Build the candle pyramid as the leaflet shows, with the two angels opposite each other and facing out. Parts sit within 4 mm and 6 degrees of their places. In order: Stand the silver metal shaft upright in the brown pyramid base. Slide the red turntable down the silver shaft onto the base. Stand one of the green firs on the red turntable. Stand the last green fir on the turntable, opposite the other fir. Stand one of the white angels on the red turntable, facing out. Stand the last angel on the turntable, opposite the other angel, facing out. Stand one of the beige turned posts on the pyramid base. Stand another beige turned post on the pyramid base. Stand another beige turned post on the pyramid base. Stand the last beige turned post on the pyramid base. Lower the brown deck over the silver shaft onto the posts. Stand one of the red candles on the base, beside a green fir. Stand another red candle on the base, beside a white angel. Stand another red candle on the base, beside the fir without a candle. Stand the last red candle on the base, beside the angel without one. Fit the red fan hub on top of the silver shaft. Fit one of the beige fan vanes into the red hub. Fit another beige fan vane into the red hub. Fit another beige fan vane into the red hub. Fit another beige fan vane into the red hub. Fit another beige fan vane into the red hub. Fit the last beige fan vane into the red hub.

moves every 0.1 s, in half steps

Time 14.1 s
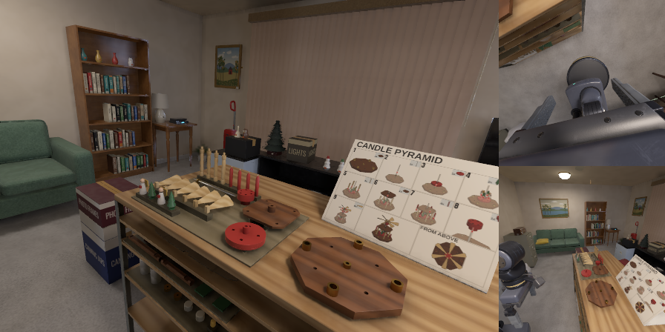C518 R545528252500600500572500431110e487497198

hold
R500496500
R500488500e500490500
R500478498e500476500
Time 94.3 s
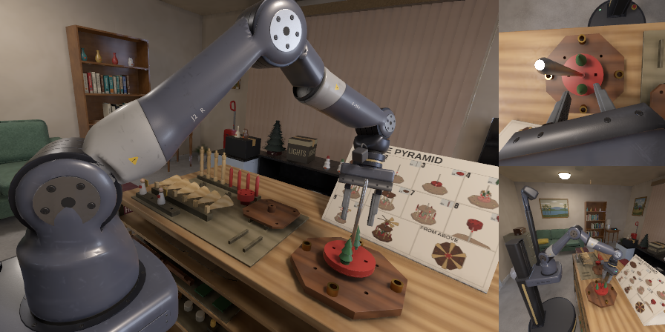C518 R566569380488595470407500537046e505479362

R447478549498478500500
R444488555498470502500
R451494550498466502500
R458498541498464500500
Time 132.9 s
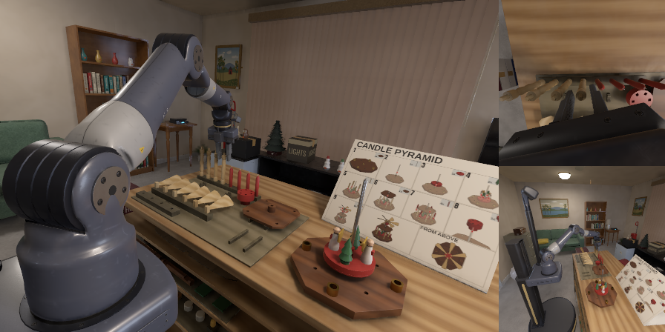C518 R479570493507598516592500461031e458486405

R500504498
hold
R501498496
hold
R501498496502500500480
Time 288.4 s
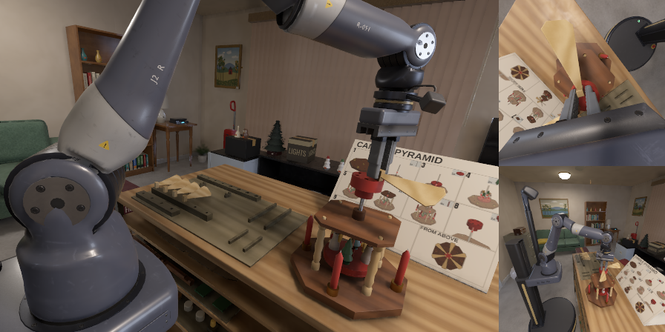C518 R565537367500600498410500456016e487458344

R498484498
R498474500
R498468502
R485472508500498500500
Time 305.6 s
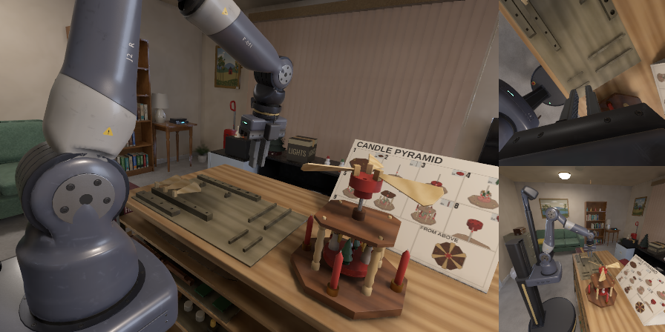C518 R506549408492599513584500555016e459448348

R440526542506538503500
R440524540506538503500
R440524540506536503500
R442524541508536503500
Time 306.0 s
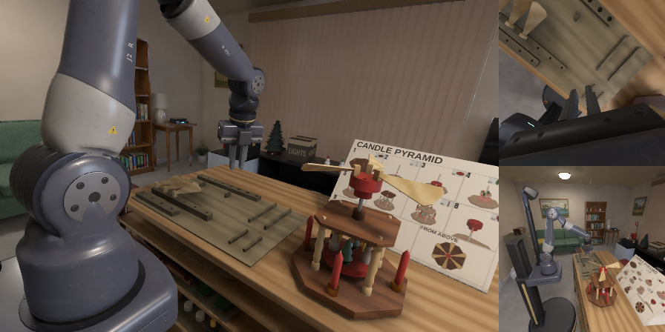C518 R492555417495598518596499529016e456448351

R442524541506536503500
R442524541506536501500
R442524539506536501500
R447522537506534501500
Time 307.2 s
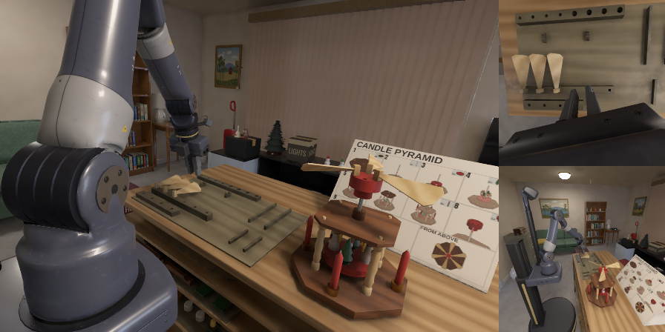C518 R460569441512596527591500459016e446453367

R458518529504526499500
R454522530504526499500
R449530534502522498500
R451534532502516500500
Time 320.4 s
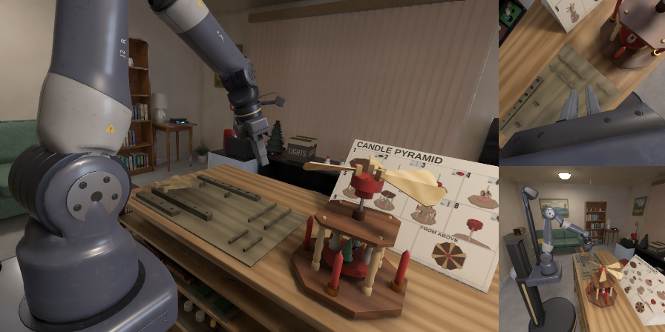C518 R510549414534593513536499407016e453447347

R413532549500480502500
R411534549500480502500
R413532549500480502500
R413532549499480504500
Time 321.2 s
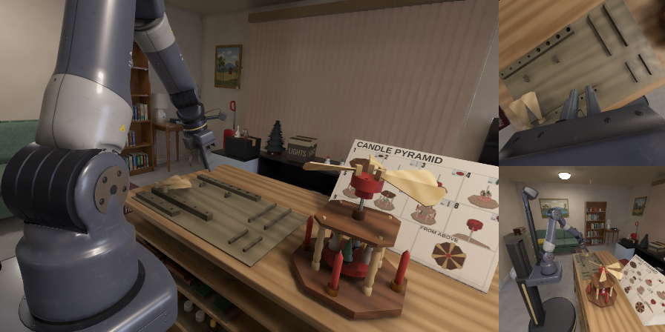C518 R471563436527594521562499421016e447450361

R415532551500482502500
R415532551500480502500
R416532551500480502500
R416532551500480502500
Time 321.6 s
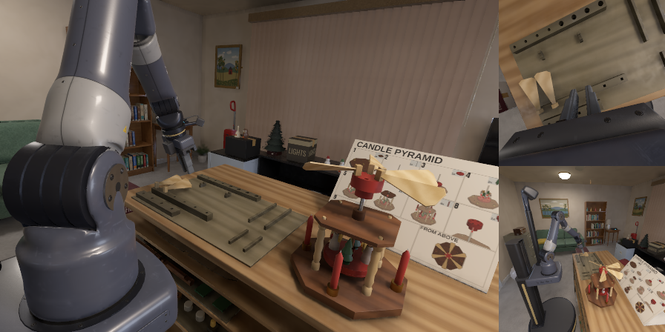C518 R452570448524594524572499431016e441455372

R418534552500482502500
R425534549500486502500
R436534542502492502500
R452530530502494502500
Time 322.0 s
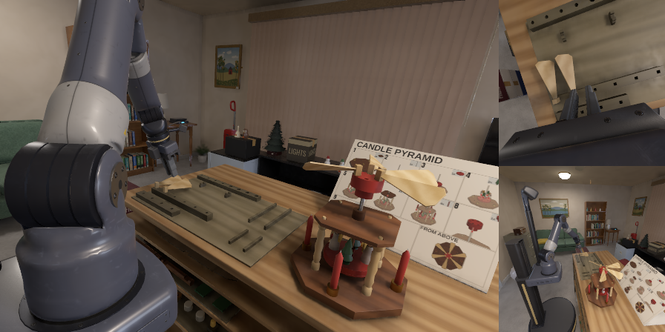C518 R437578458521594525578500438016e434462383

R467524520
R480518513
R489514509
R494512503
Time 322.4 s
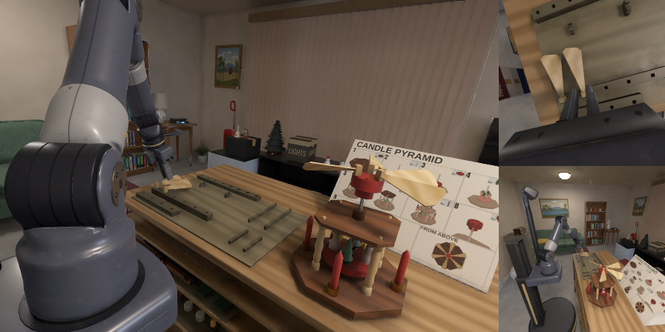C518 R433582461520595526579500439016e431466388

R498510500
hold
R502500498
hold
hold
R500498498
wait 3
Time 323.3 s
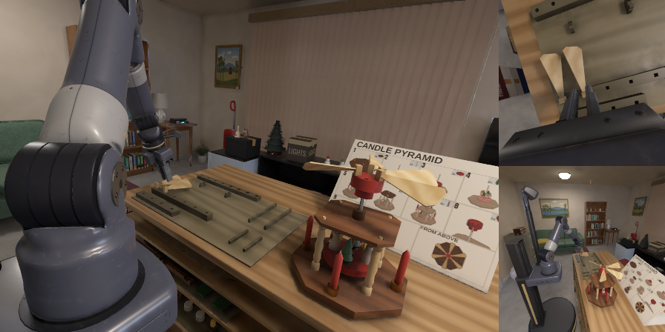C518 R432583461520595526579500439016e431467389

hold
R503498496
hold
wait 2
R502512498500500500510
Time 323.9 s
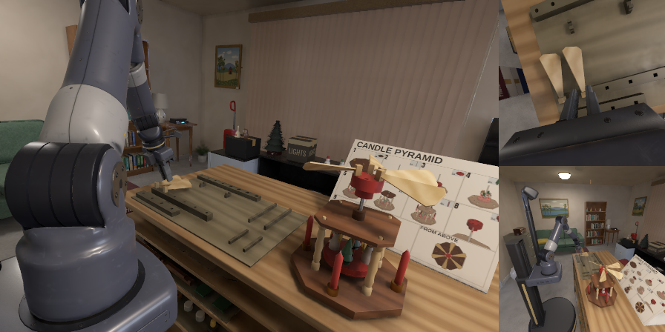C518 R432583461520595526579500439016e431467388

R502526498
R500530498
R500524498
R501518496
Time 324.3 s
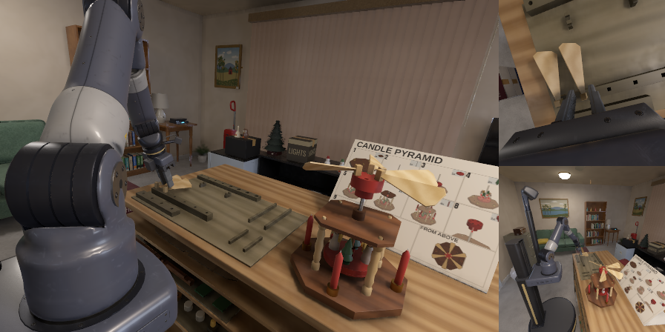C518 R433589461520595526579500439026e431469392

R503514496
R500506498
hold
hold
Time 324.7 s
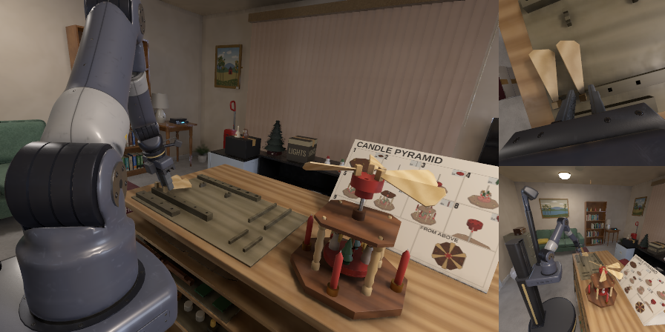C518 R433591461520595526579500439026e430471393

hold
R502498498500500500483
hold
hold
hold
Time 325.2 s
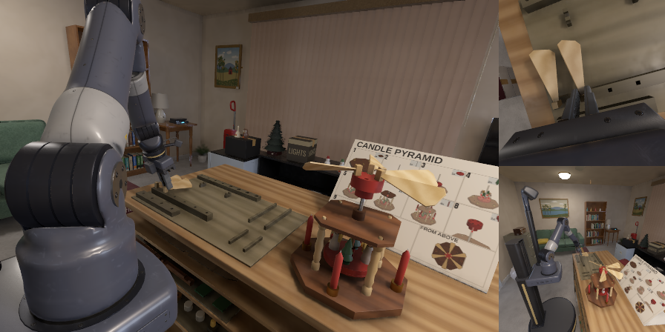C518 R433591461520595526579500439012e431470393

hold
hold
R500494498
R501484496504500497500
R501472496
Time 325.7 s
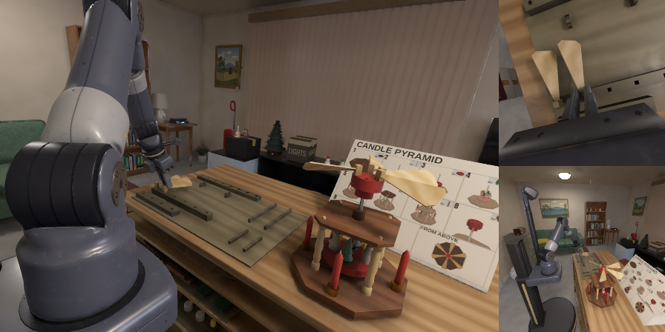C518 R433589461521594528579500439011e430470392

R500464498
R503458496
R509448493
R527446481500498500500
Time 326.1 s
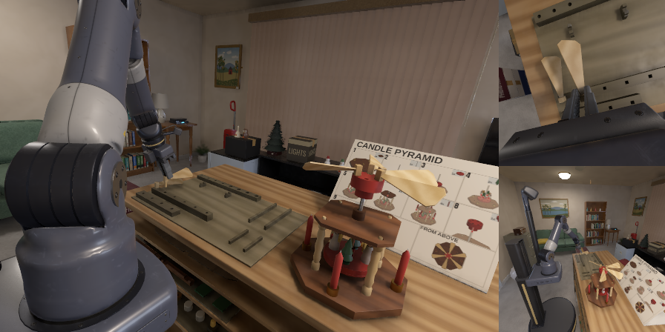C518 R434579460521594528579500439011e431465386

R551446466500494500500
R573448453500490500500
R582454448500484500500
R582460448500480500500
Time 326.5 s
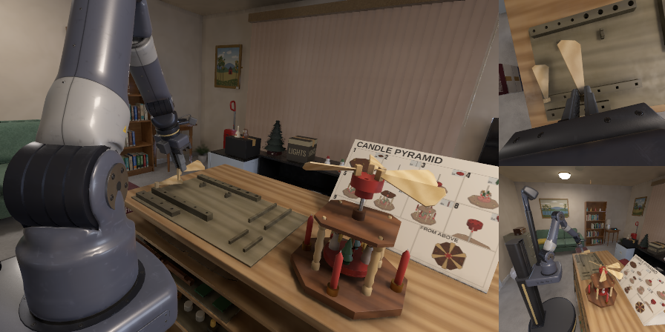C518 R449569450518594530585500447011e439456374

R575466451500480500500
R571468455500480498500
R568470457500482498500
R564472458500482500500
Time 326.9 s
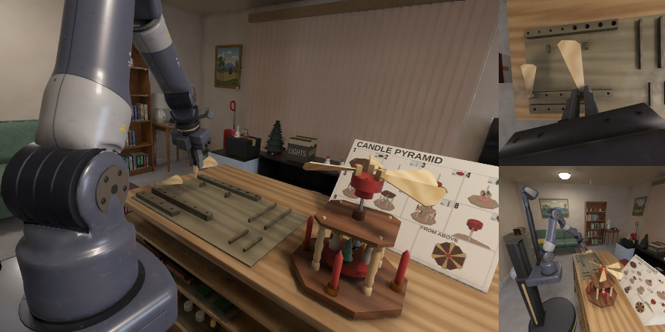C518 R464562440514593533592501460011e446450362

R562472460500482500500
R560472462500482500500
R560474460500484500500
R562474460500484498500
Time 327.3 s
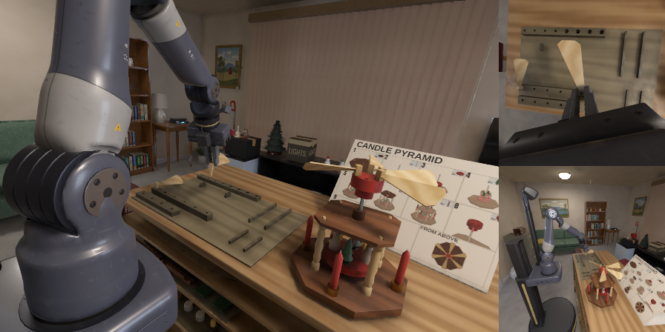C518 R476557433509593534596501471011e449448352

R562472460500482498500
R566472458500480500500
R568470457500480500500
R573468453498480500500
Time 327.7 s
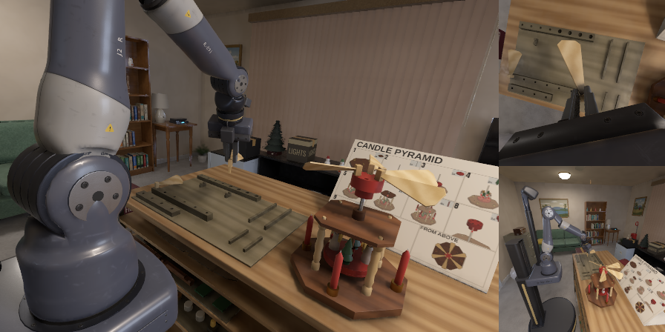C518 R492550423504593536599501487011e451447346

R577466450498480500500
R580466448500478500500
R582466446500476500500
R584464445500476498500
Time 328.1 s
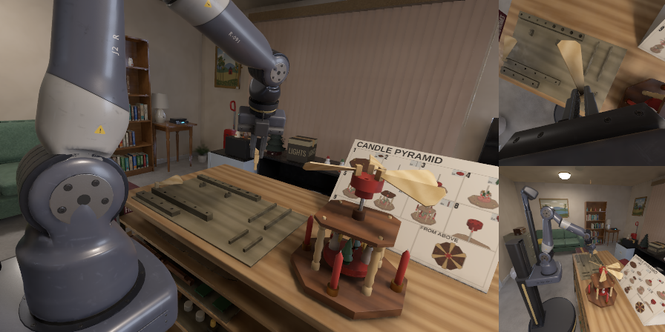C518 R510542412497593536600502504011e455447342

R586464445500476498500
R584464447500476500500
R584464447498476500500
R584464447498476500500
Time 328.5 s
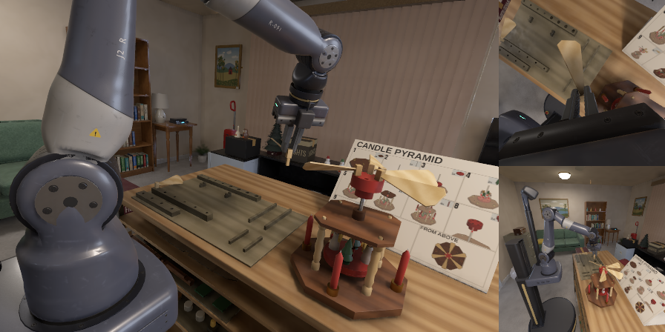C518 R528534400491593535598501522011e463448342

R584464445500476500500
R584466445500478500500
R584466445500478500500
R580468448500480500500
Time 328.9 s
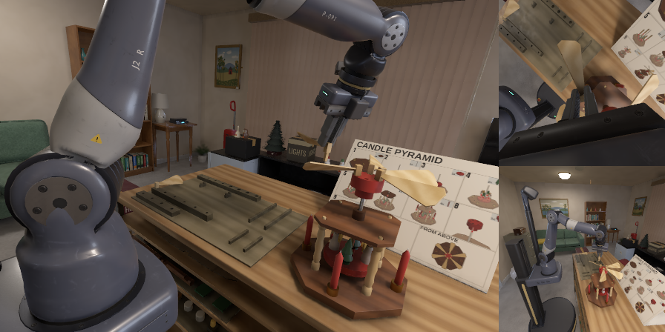C518 R547526388484593533592502539011e476452342

R575474449500484500500
R562486458500490500500
R549500468
R531510480
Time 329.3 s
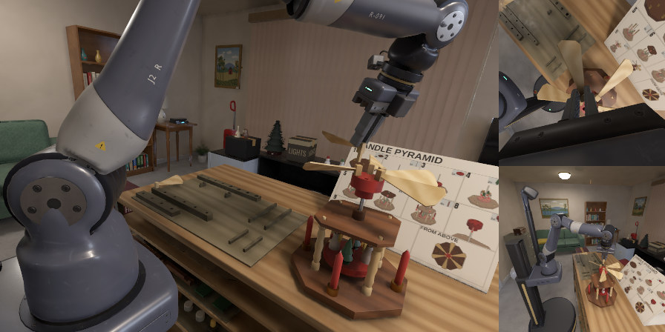C518 R559525380482593532590502545011e488458341

R513516492
R503518496
R498514498
R498508498
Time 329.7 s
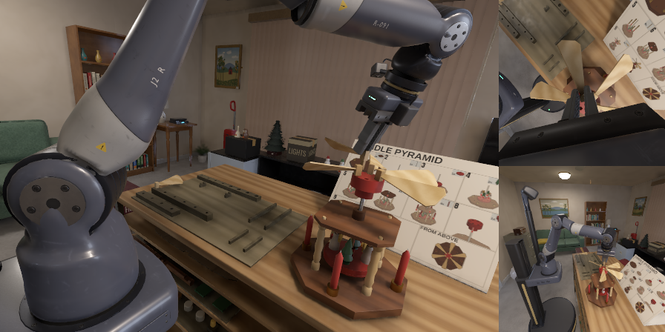C518 R560528379482593532590502544011e490460341

R498502500
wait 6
R498500500
hold
hold
hold
R498500500500498498500
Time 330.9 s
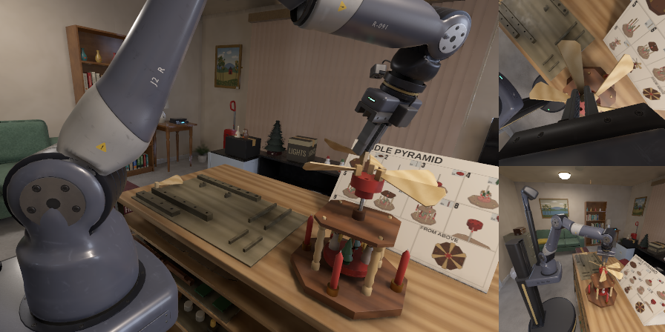C518 R560528379482593532590502544011e490459341

R496502501501496496500
R496504501
R498508500
R500510498500498500500
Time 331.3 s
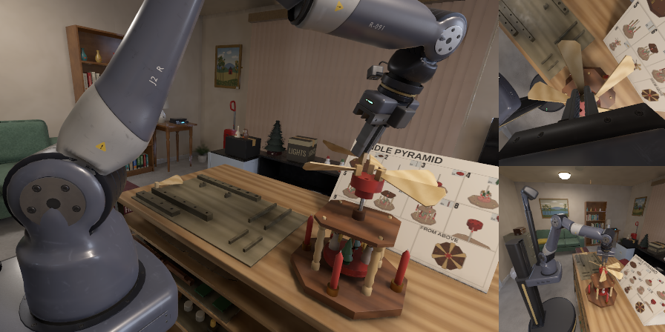C518 R560530379483593532589500546011e489459341

R498510498
R498510500
R498510500
R498510500
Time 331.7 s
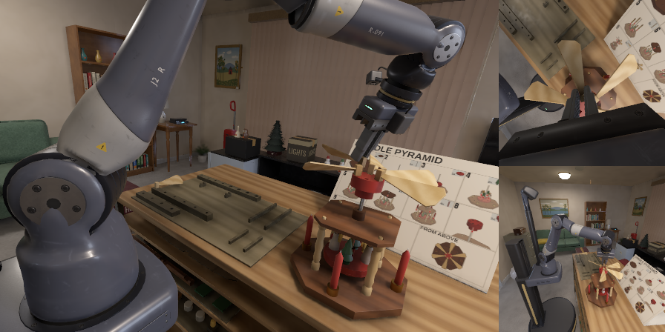C518 R560532379483593532588500547011e490460342

R498510500
R498510498
R498508498
R498506500
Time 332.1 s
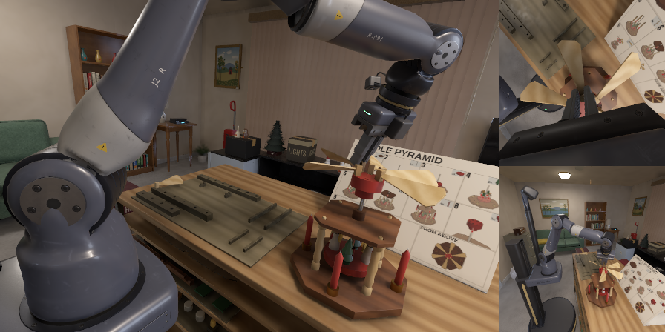C518 R560534379483593532588500547011e490460342

hold
hold
hold
R500500498500500500505
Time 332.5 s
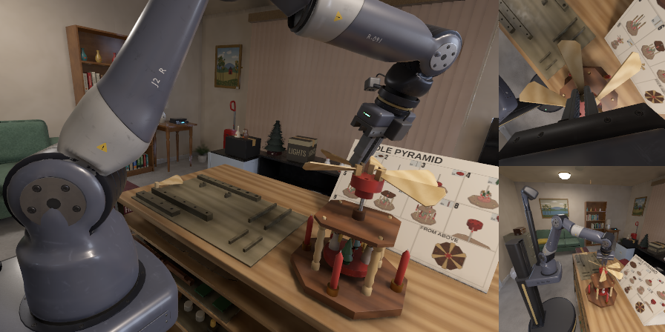C518 R560535380483593532588500547011e490460342

hold
hold
R498498500
R498494500
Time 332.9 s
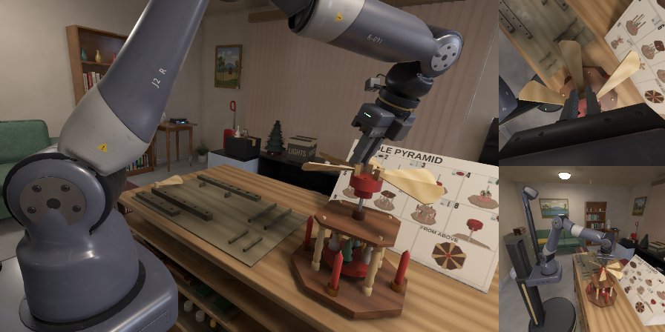C518 R560535379483593532588500547016e490460342

R498486500
R496476501
R494468501
R483470506
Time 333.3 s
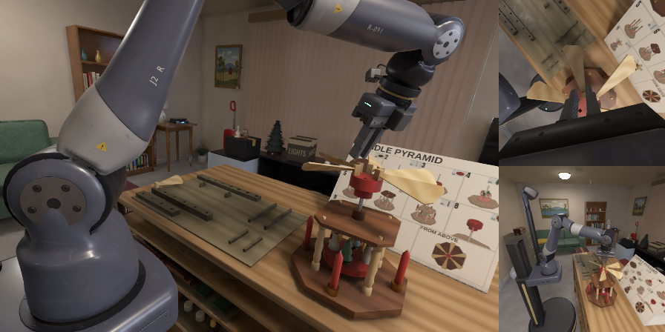C518 R559530380483593532588500547016e489459342

R466480516500502500500
R444494527500504500500
R424508538500508500500
R414518543498514500500
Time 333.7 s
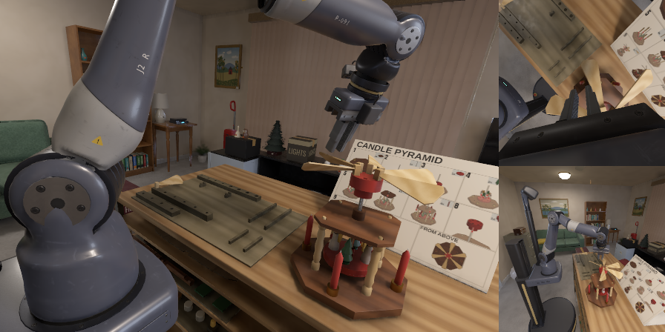C518 R546530387485593532591500542016e480454342

R411526545498520500500
R413528547498522500500
R413530549498522500500
R415530549498522498500
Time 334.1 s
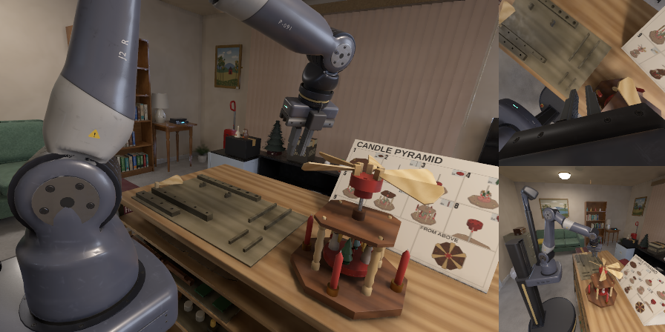C518 R529536396490594533596500529016e465449342

R417530549498522500500
R419530550498522500500
R418532552500522500500
R418530554500522500500
